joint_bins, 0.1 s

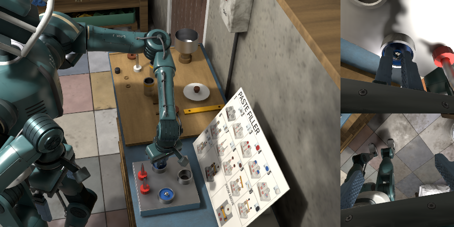R joints 118 70 -83 125 -62 110 -119, 310 -279 389, 0 0 -100, 0 -100 0, 110. L joints 83 26 -108 91 88 -81 25, 424 125 70, -16 15 -98, -67 -74 -1, 14. Torso joints 488. Base. Camera 695 -754 1227, -19 68 -71, 95 30 3

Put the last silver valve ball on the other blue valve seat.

128 128 128 128 128 128 128 255 128 128 128 128 128 128 128 0 128 128 128 128
